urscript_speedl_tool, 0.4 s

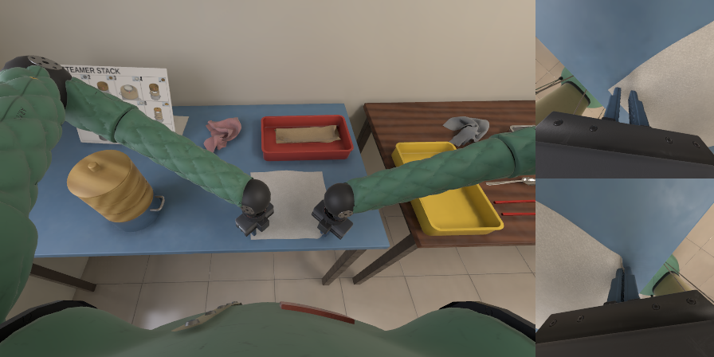R 187 740 299, 0 100 0, 69 0 -72, 2. L -38 728 302, -1 100 -1, 72 1 69, 15. Base. Head 0 55. Camera 753, 0 82 57, 100 0 0

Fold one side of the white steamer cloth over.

speedl(in_tool([0.000, 0.000, 0.000, 0.00, 0.00, 0.00]), a=5) # right
rq_move(250) # right
speedl(in_tool([0.001, 0.005, -0.017, 0.00, 0.00, 0.00]), a=5) # left
rq_move(167) # left
set_base([0.000, 0.000, 0.000])
set_head([0.00, 0.00])
